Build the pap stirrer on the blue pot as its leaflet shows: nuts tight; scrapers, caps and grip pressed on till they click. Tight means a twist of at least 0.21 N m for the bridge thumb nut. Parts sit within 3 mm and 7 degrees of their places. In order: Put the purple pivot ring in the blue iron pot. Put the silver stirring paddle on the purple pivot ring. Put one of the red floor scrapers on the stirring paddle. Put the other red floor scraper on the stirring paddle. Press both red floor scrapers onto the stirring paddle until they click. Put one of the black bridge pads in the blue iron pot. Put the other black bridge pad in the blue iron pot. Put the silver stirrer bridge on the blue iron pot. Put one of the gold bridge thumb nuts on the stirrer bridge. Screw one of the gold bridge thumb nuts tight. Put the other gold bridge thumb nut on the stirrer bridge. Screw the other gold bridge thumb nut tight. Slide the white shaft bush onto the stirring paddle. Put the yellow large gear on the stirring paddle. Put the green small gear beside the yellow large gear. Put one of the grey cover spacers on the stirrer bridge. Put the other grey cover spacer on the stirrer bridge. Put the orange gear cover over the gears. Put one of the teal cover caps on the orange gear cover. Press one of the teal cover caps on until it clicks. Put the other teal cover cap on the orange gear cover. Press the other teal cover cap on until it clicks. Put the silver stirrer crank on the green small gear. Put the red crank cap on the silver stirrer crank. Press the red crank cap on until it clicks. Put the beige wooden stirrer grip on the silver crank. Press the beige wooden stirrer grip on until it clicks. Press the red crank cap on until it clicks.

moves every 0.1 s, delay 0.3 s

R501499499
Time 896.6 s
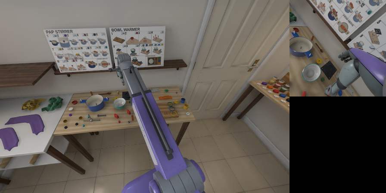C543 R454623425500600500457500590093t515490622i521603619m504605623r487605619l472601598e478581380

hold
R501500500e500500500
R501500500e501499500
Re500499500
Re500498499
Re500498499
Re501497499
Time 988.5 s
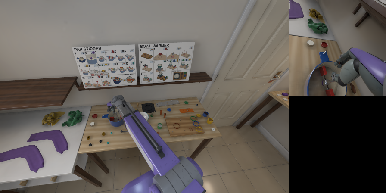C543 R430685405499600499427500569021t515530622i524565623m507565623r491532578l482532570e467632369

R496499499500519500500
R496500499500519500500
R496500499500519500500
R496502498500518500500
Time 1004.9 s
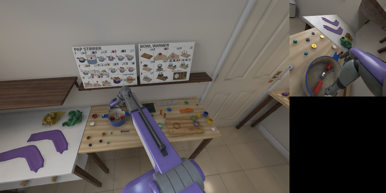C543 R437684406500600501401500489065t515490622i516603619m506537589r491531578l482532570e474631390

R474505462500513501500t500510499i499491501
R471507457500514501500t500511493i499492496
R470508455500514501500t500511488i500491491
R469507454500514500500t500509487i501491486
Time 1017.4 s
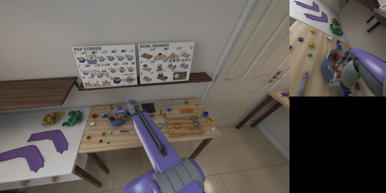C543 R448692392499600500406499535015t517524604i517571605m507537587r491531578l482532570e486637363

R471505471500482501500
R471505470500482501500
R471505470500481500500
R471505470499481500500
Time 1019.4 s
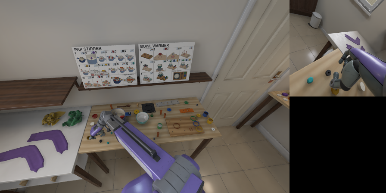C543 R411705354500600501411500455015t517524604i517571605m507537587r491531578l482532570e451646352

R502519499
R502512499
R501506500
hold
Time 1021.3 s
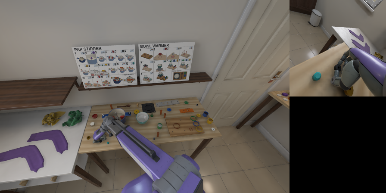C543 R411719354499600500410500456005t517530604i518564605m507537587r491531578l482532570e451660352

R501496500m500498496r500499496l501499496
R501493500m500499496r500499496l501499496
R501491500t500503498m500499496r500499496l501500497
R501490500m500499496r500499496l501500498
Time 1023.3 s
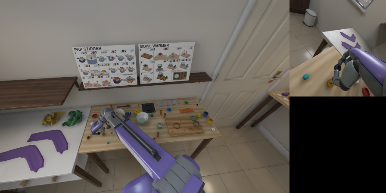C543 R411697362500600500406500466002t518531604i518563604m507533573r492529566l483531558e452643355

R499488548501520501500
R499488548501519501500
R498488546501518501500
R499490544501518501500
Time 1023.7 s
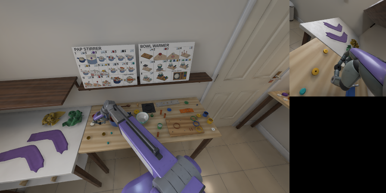C543 R410693382498600499400498493002t518531604i518563604m507533573r492529566l483531558e453639367

R500497532501513501500
R500503520501509501500
R501504508
hold
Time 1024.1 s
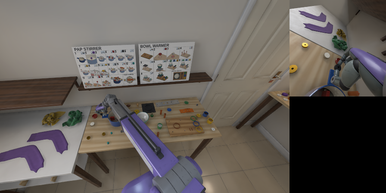C543 R408689401497600500402497518002t518531604i518563604m507533573r492529566l483531558e452636378

R501500500501500500500
hold
R501499499
R501500498
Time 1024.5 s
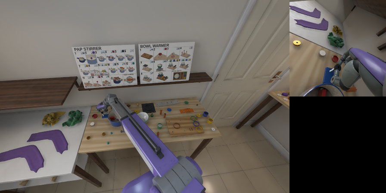C543 R408690404497600501403497524002t518531604i518563604m507533573r492529566l483531558e452637380

R501502497501500500500
hold
hold
hold
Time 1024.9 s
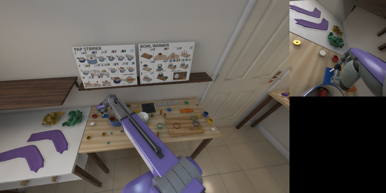C543 R408691404497600501403497524002t518531604i518563604m507533573r492529566l483531558e452637380

R502500499
R502500499500500501500
R502500499
R502500499
R501502500
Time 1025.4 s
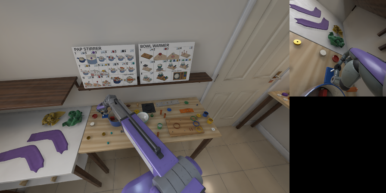C543 R408691403497600502403497524002t518531604i518563604m507533573r492529566l483531558e452638379

R501503500
R501504500
R501503500
R501502500
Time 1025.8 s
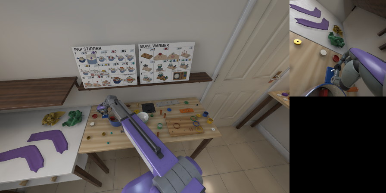C543 R408692403496600502403496524002t518531604i518563604m507533573r492529566l483531558e453639379

hold
hold
hold
R502505500497500500500
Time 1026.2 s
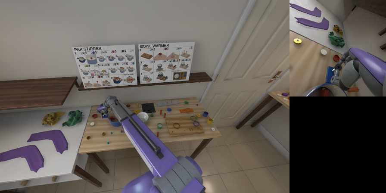C543 R408694403496600502403496524001t518532604i518563604m507533573r492529566l483531558e452640379

R502512500495500501500
R502515499495500501500
R502514499495500501500
R502508499
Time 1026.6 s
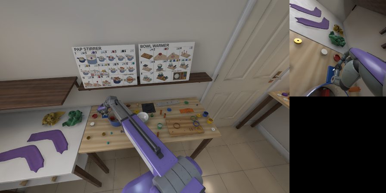C543 R408695403496600499403497524001t518532604i518564605m507533573r492529566l483531558e452641380

hold
hold
Rt500501500i501496498
Rt500501500i500499499r500500499
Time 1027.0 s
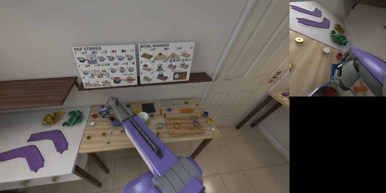C543 R409700403495600494403497524001t518532603i518564605m507533573r492529566l483531558e453646383

Rt500499500i500501500r500500501l500500501
Rr499500500l500500499
Rt500498500r500500499l501500500
Ri500501500r500500499l501500500
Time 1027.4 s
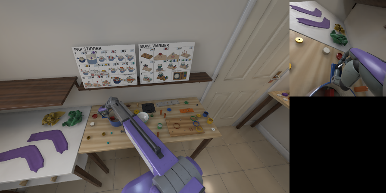C543 R409700403496600494403497524002t517532604i518565605m507533573r492529566l483531558e453646383

Rt500497500i499503500
Rt500494501i499507500m500501504r500500503l500500504
Rt500491503i499509500m500502508l500499505
Rt499491503i499509500m500502509r500500503l499501509
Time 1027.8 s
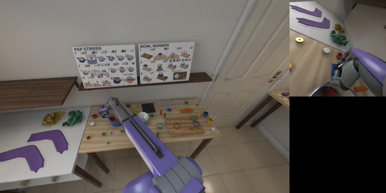C543 R409700403495600494403497524004t517530603i518566605m507533573r492529567l483531558e453646382

Rt499493501m499502508r500501503l499501506
Rt499495501m499502506r500501503l500501505
Rt499496501m500502504r500501503
Rm500501503r499501503l500501502
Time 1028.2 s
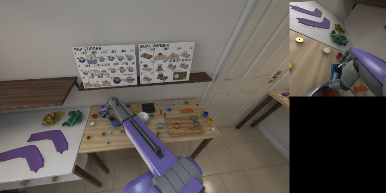C543 R409700403495600494403497524019t517522606i517576605m507534581r492529571l482531564e453646383

R501498500t499497500r499501503l500501502
R501491500r499501503l500501502
R501483499l501500503
R501478499t500501500l501500501
R501481499l501500501
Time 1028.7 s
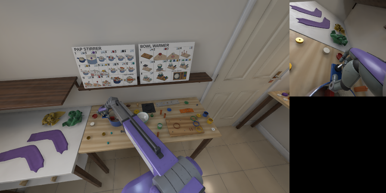C543 R409700403496600494403497524024t516518606i516578605m506536586r491531576l482532568e453646383

R501488500l500500501
hold
hold
hold
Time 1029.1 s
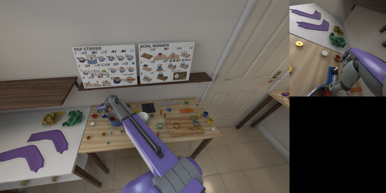C543 R409693403495600494403497524025t516517606i516578605m506536587r491531578l482532570e453640382

Ri504495503m500498503
Rm499506509
Ri504495503m499507510
Ri502495502m499508510
Ri501495502m500509509
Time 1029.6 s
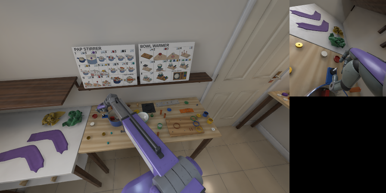C543 R409692403495600494403497524024t516518606i517577606m506536587r491531578l481532570e453639382

Ri500495502m500509509
Ri500494502m500510508
Ri499494502m500511508
Rm499511507
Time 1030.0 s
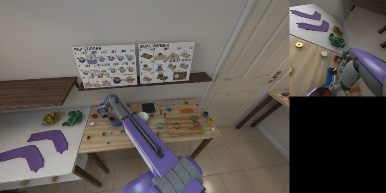C543 R409692403495600494403497524025t516518606i521570609m505545600r491531578l481532570e453639382

Ri500499502m500512506
Ri500501502m500512506
Ri500502502m500513505
R502497500i500503502m500513504
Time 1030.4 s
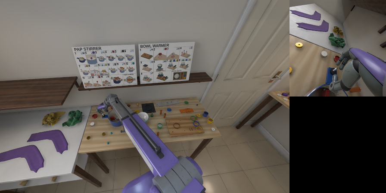C543 R409692403495600494403497524028t516518607i521563612m505558610r491531578l481532570e453639382

R505489501500501500500i500503502m499514503
R512481503500502500500i500503502m499514502
R529484508501506501500i500503502m500511502
R545492514502509501500i500503502m500508502
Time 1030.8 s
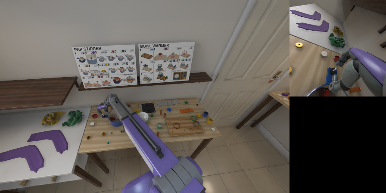C543 R409692403495600494403497524037t516518607i521565614m505574617r491531578l481532570e453639382

R553499517502510501500i500503502m500505502
R555501518502511501500i500503502m500505502
R556502518502511500500i500504502m500505501
R555501518502511500500i500504502m500505501
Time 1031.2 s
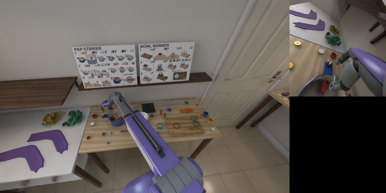C543 R419686406494600496405496531046t516518607i521569617m504588620r491531578l481532570e463634382

R554502518502511500500i500504501m500505501
R554503518502511500500i500505501m500505501
R555504518502511500500i500505501m500504501
R554504518502511499500
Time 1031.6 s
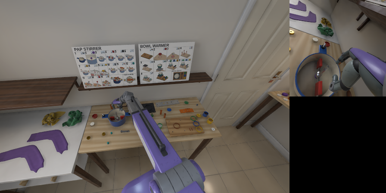C543 R442687414492600499411493546052t516518607i521574620m504595622r491531578l481532570e482635382

R555505518502511499500i500503501
R555506518502511499500i500503501
R555506518502511500500i500504501
R553505517502511499500i500504500
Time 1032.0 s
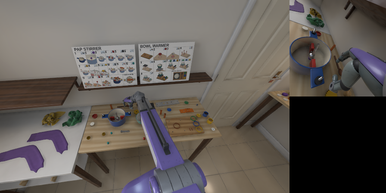C543 R464689422492600503420492559057t516518607i521580621m504600623r491531578l481532570e499637383

R553504518502511499500i500505500
R554505519502511499500i500505500
R554505519502511499500
R554504518503511499500i500503500
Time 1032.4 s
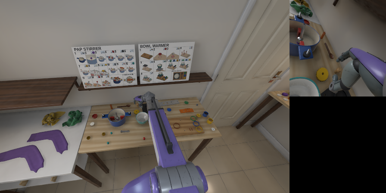C543 R487692430493599507430490571059t516518607i521584622m504600623r491531578l481532570e515640385

R553504518503511499500i500503500
R553505518502511499500i500503500
R553506518502512498500i500504500
R553505518502512498500i500504499
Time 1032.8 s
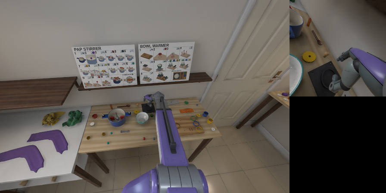C543 R510694438494599511442488581062t516518607i521589622m504600623r491531578l481532570e531642388

R553505518502511499500i500506499
R554505519502511499500i500505499
R552505518502511498500
R548504516502510498500
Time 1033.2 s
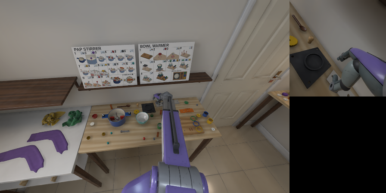C543 R532696446498599514456486589065t516518607i521594622m504600623r491531578l481532570e545645391

R538503512502508499500
R527501509501506499500
R514500505
hold
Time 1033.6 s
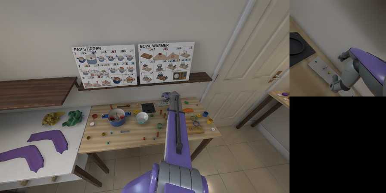C543 R554699453501599517470484594067t516518607i521599621m504600623r491531578l481532570e559647396

hold
hold
hold
hold
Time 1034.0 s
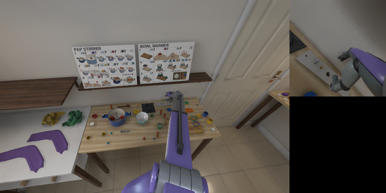C543 R561699456502598517475484595067t516518607i521599621m504600623r491531578l481532570e564648398

R499499499
hold
R499499499
hold
hold
